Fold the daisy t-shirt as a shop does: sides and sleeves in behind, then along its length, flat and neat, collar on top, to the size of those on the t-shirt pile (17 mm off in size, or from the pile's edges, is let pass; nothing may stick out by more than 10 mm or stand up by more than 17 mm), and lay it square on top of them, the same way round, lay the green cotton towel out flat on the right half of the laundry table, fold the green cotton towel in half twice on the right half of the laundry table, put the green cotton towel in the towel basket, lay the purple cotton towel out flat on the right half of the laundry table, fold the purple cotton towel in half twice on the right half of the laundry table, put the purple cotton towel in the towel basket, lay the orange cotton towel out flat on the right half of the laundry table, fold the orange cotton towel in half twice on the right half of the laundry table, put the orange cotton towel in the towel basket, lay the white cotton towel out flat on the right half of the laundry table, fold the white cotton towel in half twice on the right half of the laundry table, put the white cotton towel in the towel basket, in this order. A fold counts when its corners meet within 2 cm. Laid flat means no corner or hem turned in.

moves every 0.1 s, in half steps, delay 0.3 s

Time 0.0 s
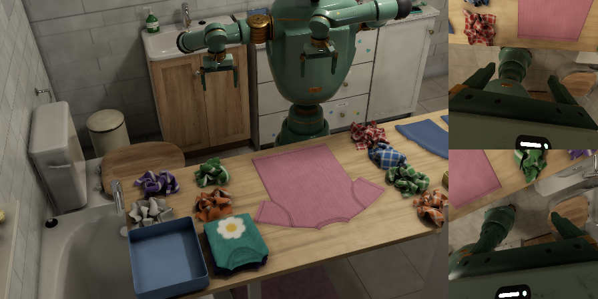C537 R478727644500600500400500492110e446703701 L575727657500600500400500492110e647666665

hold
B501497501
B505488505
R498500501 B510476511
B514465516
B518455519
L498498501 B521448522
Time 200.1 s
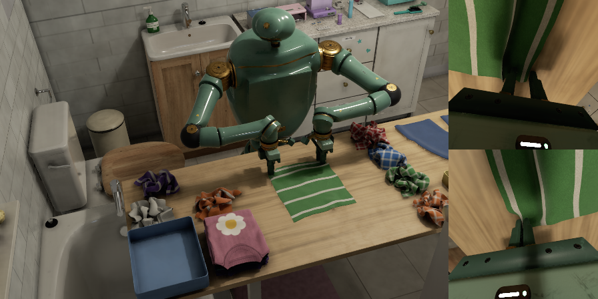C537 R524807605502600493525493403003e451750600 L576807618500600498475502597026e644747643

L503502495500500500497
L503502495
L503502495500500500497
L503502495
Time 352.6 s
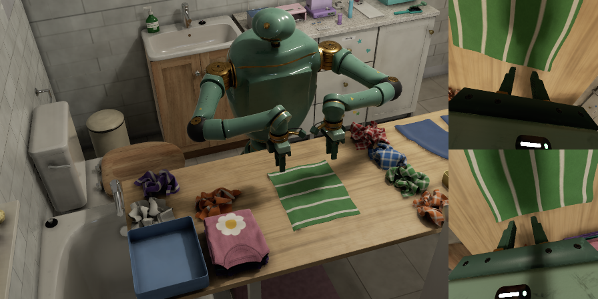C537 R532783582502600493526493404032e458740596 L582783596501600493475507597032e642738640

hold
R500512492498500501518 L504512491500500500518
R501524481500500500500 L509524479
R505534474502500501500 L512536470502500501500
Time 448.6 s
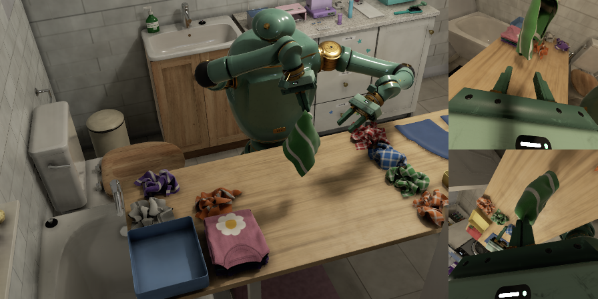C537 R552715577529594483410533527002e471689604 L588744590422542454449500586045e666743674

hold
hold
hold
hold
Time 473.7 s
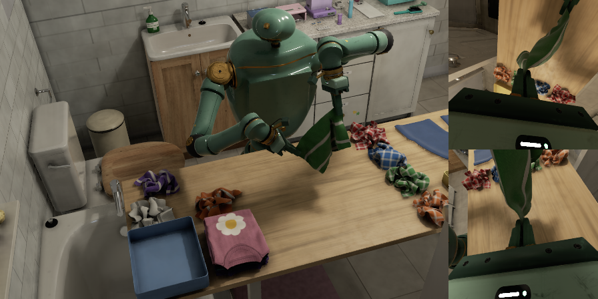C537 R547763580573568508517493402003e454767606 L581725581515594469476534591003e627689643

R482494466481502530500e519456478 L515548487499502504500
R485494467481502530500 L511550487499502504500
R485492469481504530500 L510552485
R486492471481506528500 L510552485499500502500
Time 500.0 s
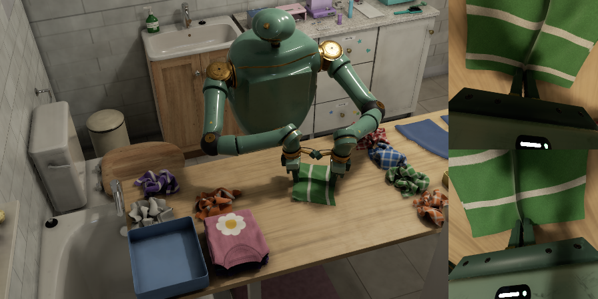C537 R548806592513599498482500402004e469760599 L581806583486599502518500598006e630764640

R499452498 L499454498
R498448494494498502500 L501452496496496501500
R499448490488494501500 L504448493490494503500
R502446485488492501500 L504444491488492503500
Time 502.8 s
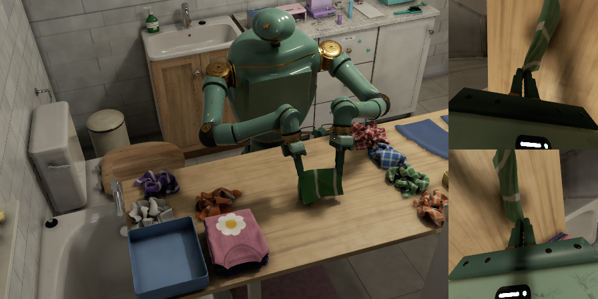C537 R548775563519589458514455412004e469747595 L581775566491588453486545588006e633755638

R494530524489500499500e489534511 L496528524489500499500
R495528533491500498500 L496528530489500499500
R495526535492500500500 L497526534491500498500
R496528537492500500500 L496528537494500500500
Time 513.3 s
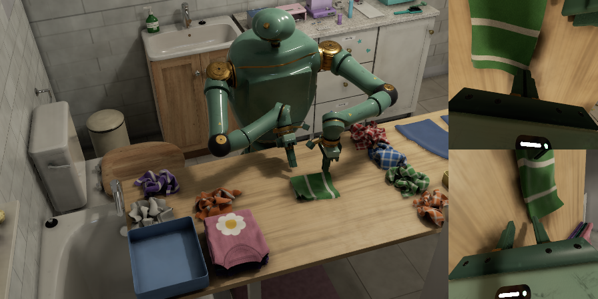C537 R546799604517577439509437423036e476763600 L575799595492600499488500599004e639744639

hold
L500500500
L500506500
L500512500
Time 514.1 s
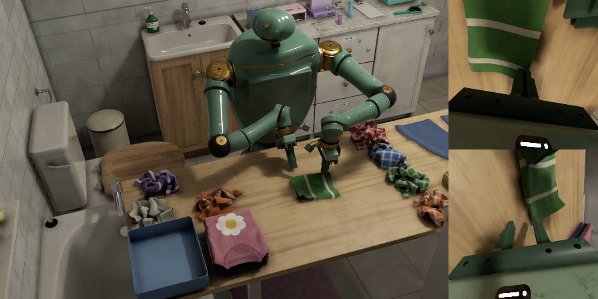C537 R547801604518577438509436424036e475764601 L575802595493600499488500599004e637746638

L500504506
L500502506
L500502508
L500504508
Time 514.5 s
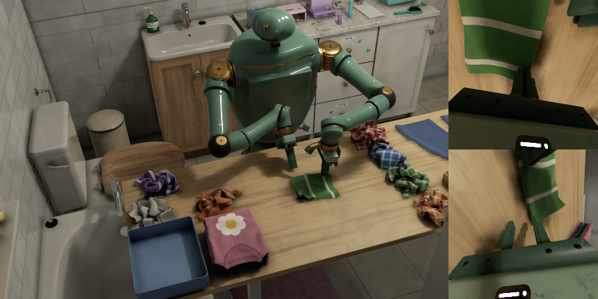C537 R547800604518577438509436424036e475764601 L575804595493600499488500599004e637748638

L498504507
L498504507
L498506507
L500508506
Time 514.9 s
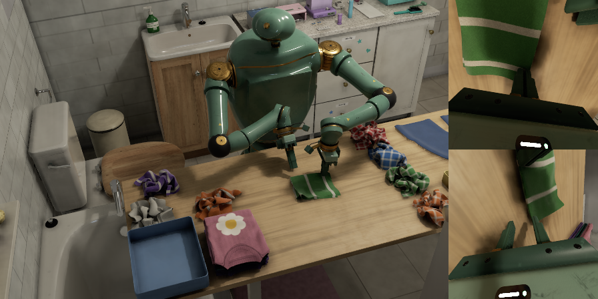C537 R547801604518577438509436424036e475764601 L575804597493600499488500599004e638748639

L500508506
L500506506
hold
hold
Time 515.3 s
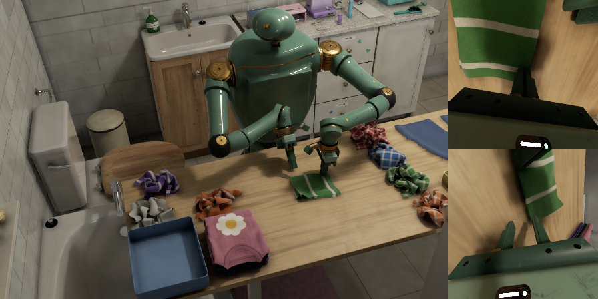C537 R547801604518577438509436424036e475764601 L575806598493600499489500599004e638749639

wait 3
R498494499506500500471
R497490497515500500500
R494484493521500502500
R493482490528500503500
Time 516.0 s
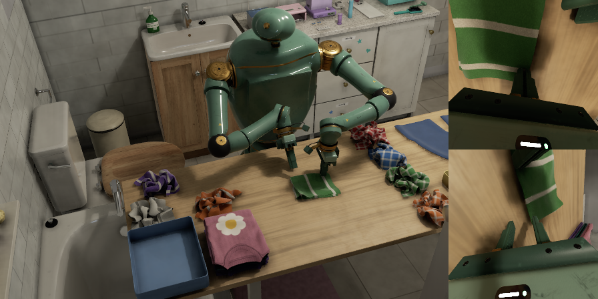C537 R547801604518577438509436424036e475764601 L575806598493600499488500599004e639749640

R494486485532500502500
R495492483532498502500
R498496478532498503500
R499500473532500503500
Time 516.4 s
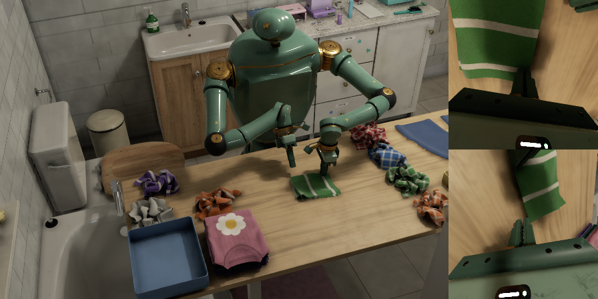C537 R546798602517585450510448415004e472760599 L575806598493600499488501599004e639749640

R500502471532500502500
R500502471532500502500e492504502
R500506477532500502500
R500510485530500502500
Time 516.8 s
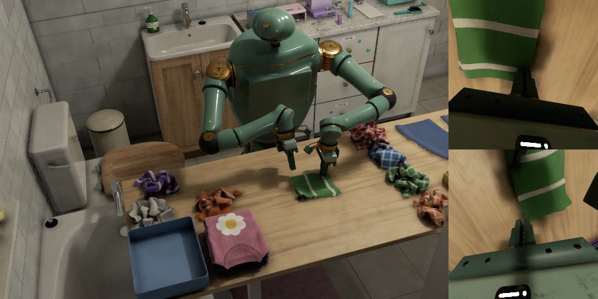C537 R545797598515595472511470405004e467758599 L575806598493600499488501599004e639749640

R500516494521500502500
R500520500515500500500
R500514500506500500500
hold
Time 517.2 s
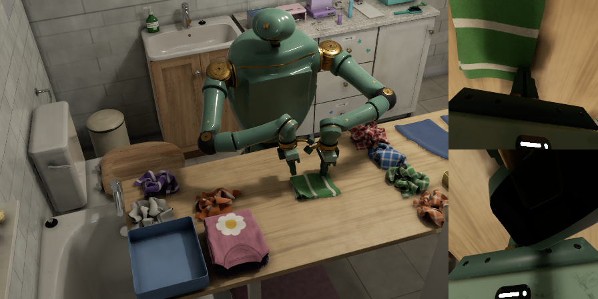C537 R545799593514599495511494401004e466758599 L575806598493600499488500599004e639749640

hold
hold
R499502502
R501506502
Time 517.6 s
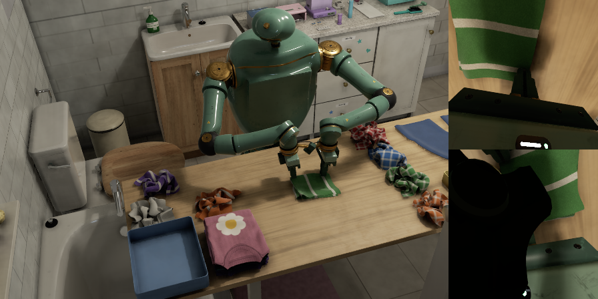C537 R545802592514599502512500401004e467760599 L575806598493600499488500599004e639749640

R501508502
R501508504
R500508506
R498508509
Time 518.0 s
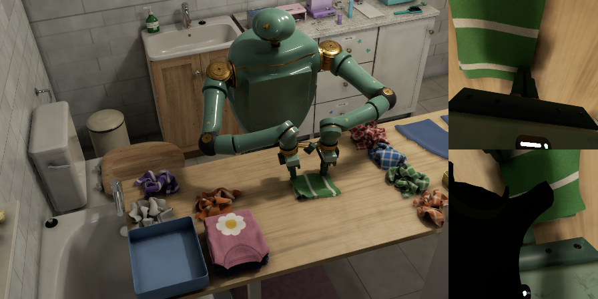C537 R545802593513599502512500401004e467760600 L575806598493600499488500599004e639749640

R496508509
R498508509
R498508509
R500506508
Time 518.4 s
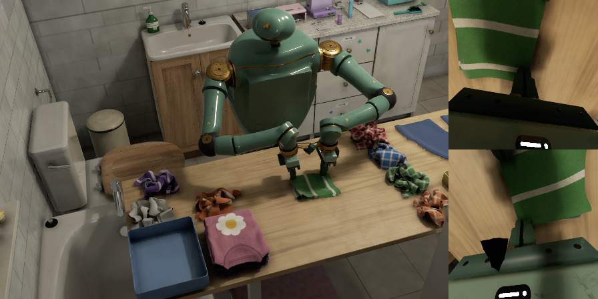C537 R545804594514599501512500401004e466762600 L575806598493600499488500599004e639749640

R500504506
R499502504
hold
hold
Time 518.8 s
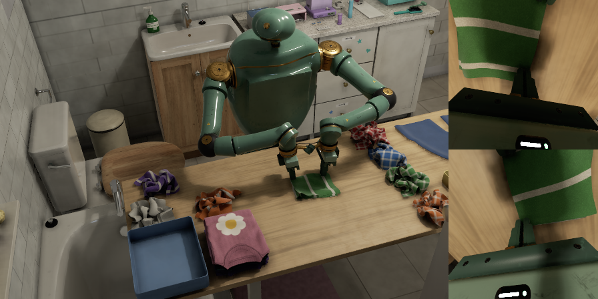C537 R545806596514599501512500401004e466763601 L575806598493600499488500599004e639749640

hold
R498482499
R498468499
R499476498
R500492500
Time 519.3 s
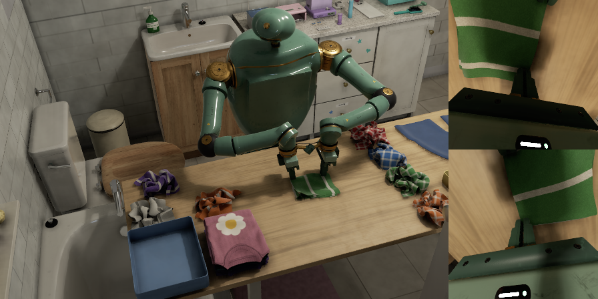C537 R545806596514599501512500401004e466763601 L575806598493600499488500599004e639749640

hold
hold
R495490491501502502540
R492484479502506506540
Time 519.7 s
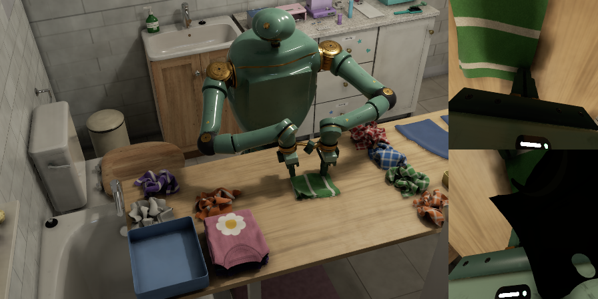C537 R544802595514599501512500401004e466760600 L575806598493600499488500599004e639749640

R488480466502508508540
R488482456501510510526
R492490448501512512500e520480490
R500500448502514514500e531488493
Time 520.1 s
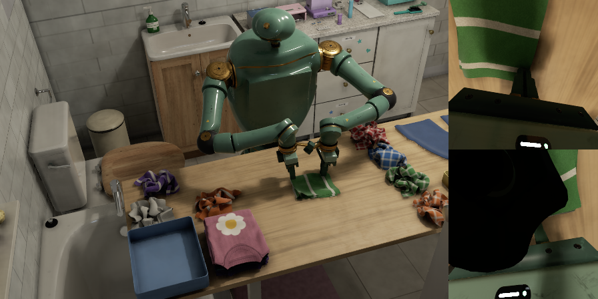C537 R543800592511599502509501400044e466758599 L575806598493600499488500599004e639749640

R506512455501514512500
R507522465501512512500
R509524481500508508500
R511520495
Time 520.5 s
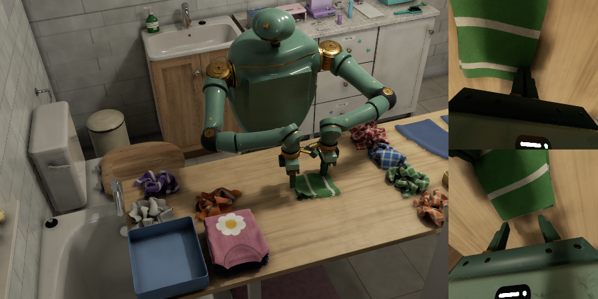C537 R542799582502600503499503400060e470753597 L575806598493600499488500599004e639749640

hold
R502502501
hold
hold
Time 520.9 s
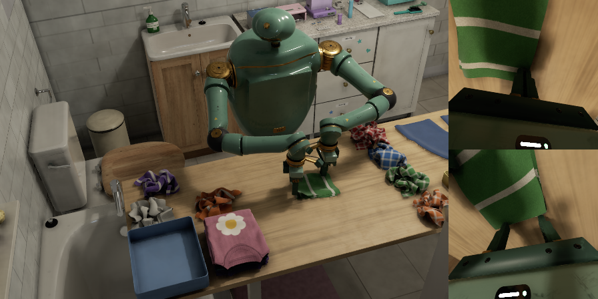C537 R544803578498600504494504400060e476754597 L575806598493600499488500599004e639749640

hold
R500504500
R499508498
R499512498
R499514498
R499512498
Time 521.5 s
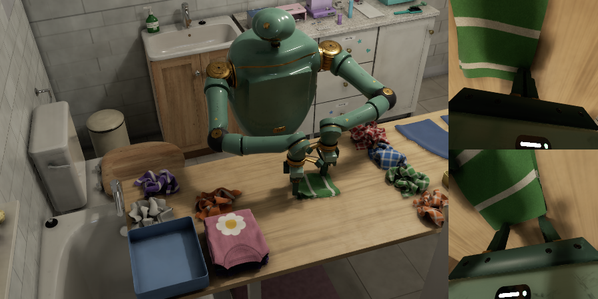C537 R544804578498600504494503400060e476755597 L575806598493600499488500599004e639749640

R500506500
hold
hold
hold
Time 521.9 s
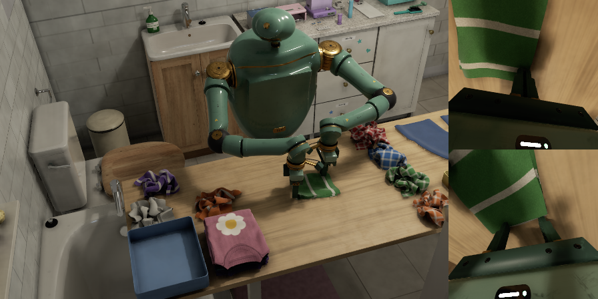C537 R544806577498600504494504400060e476756597 L575806598493600499488500599004e639749640

R500502500502500499500
R501504502504500499500
hold
hold
R497502505502496501510
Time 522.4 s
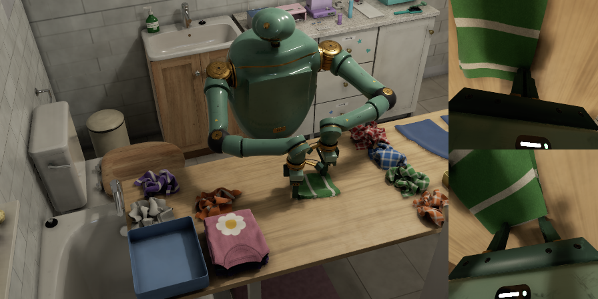C537 R544806577498600504494504400060e476756597 L575806598493600499488501599004e639749640

R496502507502492501500
R496502509500490500500
R496504509500492500500
hold
hold
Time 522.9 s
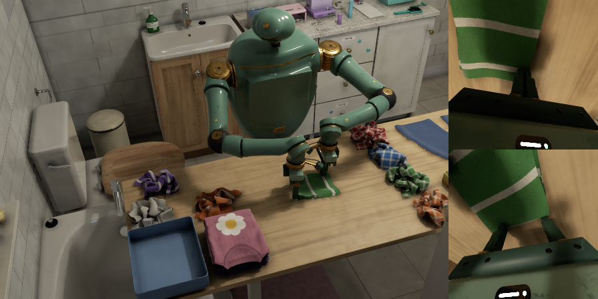C537 R544806578498600505497505400070e476756597 L575806598493600499488500599004e639749640

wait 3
R499504502498498501500
R499504502496498501500
R499504502498500501500
hold
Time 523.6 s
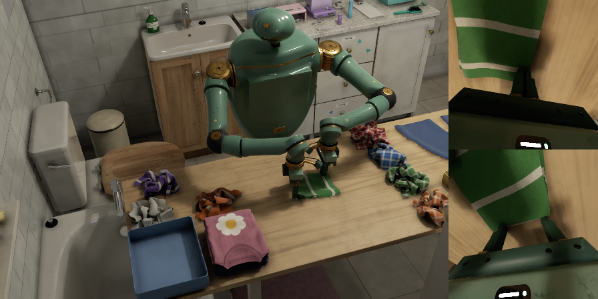C537 R543806579498600504500504400070e475757598 L575806598493600499488500599004e639749640

R499502502
hold
R499502502500500500500
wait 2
R499502504500498500511
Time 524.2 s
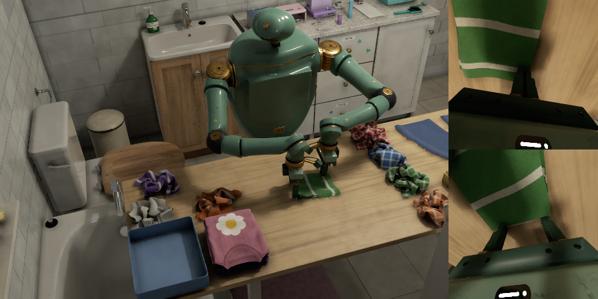C537 R543807579498600502501502400070e475757598 L575806598493600499488500599004e639749640

R498502507
R496504507501496502500
R498504507
hold
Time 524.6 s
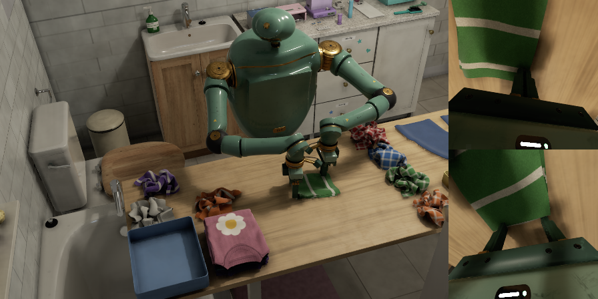C537 R543807579499600501501501400080e474757598 L575806598493600499488500599004e639749640

hold
hold
hold
hold
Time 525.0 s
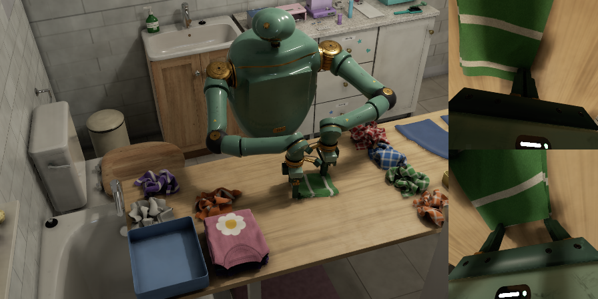C537 R543807580498600501503501400081e474757598 L575806598493600499488500599004e639749640

R499510502
R499518502
R499524504
R499530504502500501500
R499538504
R498546507
R498552507505498503500
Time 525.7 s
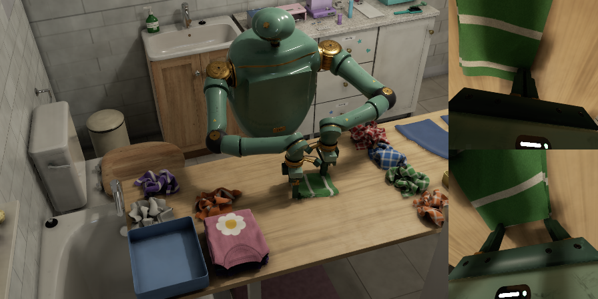C537 R543807580499600501503501400081e474757598 L575806599493600499489501599004e638749640

R501502496500500500500
hold
hold
hold
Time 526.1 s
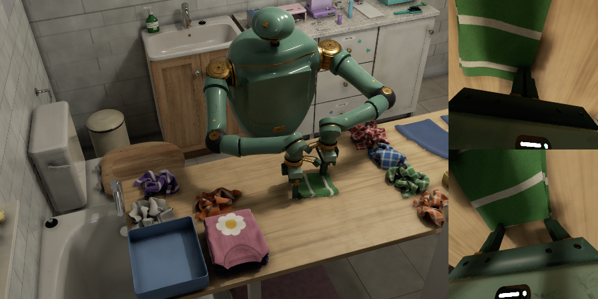C537 R543807580500600501503501400081e474758598 L575806599493600499489501599004e638749640

R501504502
hold
hold
hold
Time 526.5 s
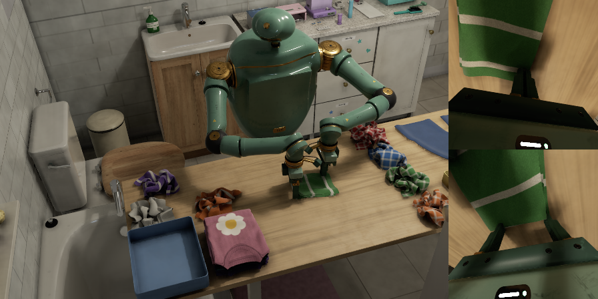C537 R543807579500600501503501400081e474757598 L575806598493600499488500599004e639749640

R499504502502500501500 L500502500
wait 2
R499506502501498502500
hold
R499504502503498503500
hold
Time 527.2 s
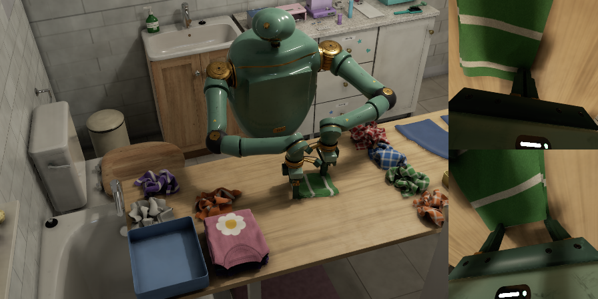C537 R543807579499600501503501400081e474757598 L575806599493600499488500599004e638749640

hold
R499506504502500501500
hold
hold
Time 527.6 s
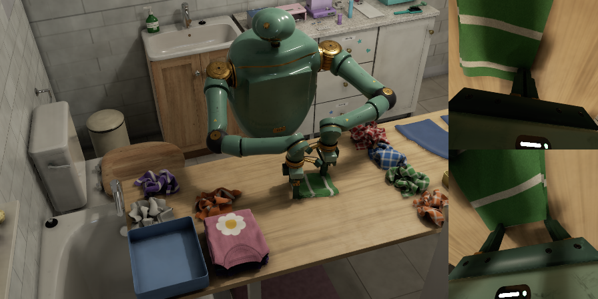C537 R543807579498600501504502400081e475757598 L575806599493600499488500599004e638749640

R499506504504498501500
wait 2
R499502502
R497496503
R496488501
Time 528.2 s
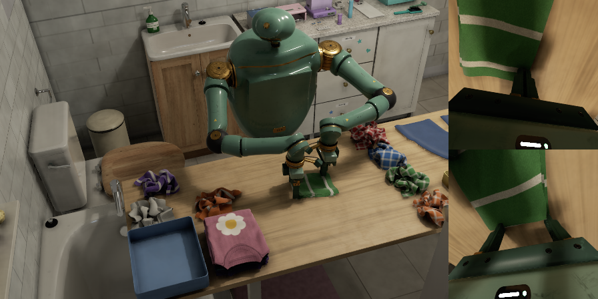C537 R543807580498600502504502400081e475757598 L575806599493600499488500599004e638749640

R496480499
R496480499
R498486499
hold
hold
